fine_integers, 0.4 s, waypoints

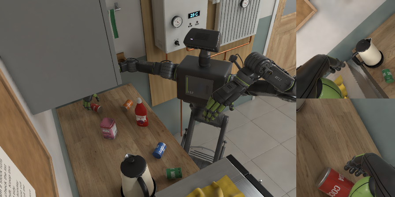R 283 -704 970, -21 -2 -98, 98 -6 -21, 74, tips 15 3 125, 21 92 125, 4 92 125, -13 93 122, -28 94 107. L 470 201 1386, 4 -5 -100, -75 66 -7, 96, tips 15 12 123, 21 -106 124, 4 -106 125, -13 -107 122, -28 -104 102. Base. Camera 1148 335 2002, -65 -43 -62, -49 87 -9
28255,-70418,96983,-21868,-20581,2486,7394,1525,294,12466,2095,9156,12545,366,9219,12540,-1290,9265,12170,-2779,9450,10726,47031,20073,138599,-12801,28456,-983,9600,1506,1199,12309,2110,-10566,12424,398,-10619,12530,-1254,-10690,12154,-2814,-10437,10222,0,0,0

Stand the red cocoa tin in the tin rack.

28243,-70748,94299,-21818,-20711,2466,7400,1525,187,12467,2096,9053,12496,374,9079,12540,-1292,9235,12171,-2722,9188,10837,47028,20113,138598,-12806,28463,-990,9600,1501,1197,12309,2112,-10565,12424,398,-10618,12530,-1257,-10690,12154,-2817,-10435,10223,-6,4,4
